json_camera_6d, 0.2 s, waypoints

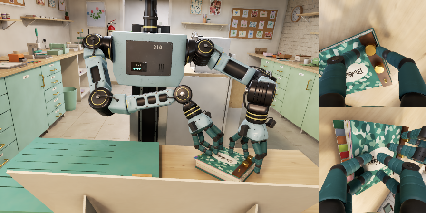R 189 151 761, 47 87 -10, 64 -42 -65, 7, tips 19 -9 129, 19 14 131, -19 14 131, -19 -9 129. L 286 168 712, -5 94 33, 43 32 -85, 14, tips 18 11 131, 19 -19 134, -19 -56 131, -19 56 131. Base. Camera 441, 4 -94 -33
{"right": {"position": [0.189, 0.151, 0.761], "rotation": [0.609, -0.241, 0.756, 0.635, -0.422, -0.647], "gripper": 0.007, "thumb": [0.019, -0.009, 0.129], "index": [0.019, 0.014, 0.131], "middle": [-0.019, 0.014, 0.131], "ring": [-0.019, -0.009, 0.129]}, "left": {"position": [0.286, 0.168, 0.712], "rotation": [0.903, -0.102, 0.417, 0.426, 0.322, -0.845], "gripper": 0.014, "thumb": [0.018, 0.011, 0.131], "index": [0.019, -0.019, 0.134], "middle": [-0.019, -0.056, 0.131], "ring": [-0.019, 0.056, 0.131]}, "base": [0.000, 0.000, 0.000]}

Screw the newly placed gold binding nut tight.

{"right": {"position": [0.189, 0.155, 0.762], "rotation": [0.611, -0.238, 0.756, 0.636, -0.421, -0.646], "gripper": 0.012, "thumb": [0.019, -0.015, 0.131], "index": [0.019, 0.014, 0.131], "middle": [-0.019, 0.014, 0.131], "ring": [-0.019, -0.014, 0.130]}, "left": {"position": [0.286, 0.168, 0.712], "rotation": [0.903, -0.103, 0.417, 0.427, 0.321, -0.846], "gripper": 0.014, "thumb": [0.018, 0.019, 0.131], "index": [0.019, -0.023, 0.134], "middle": [-0.019, -0.056, 0.131], "ring": [-0.019, 0.056, 0.131]}, "base": [0.000, 0.000, 0.000]}
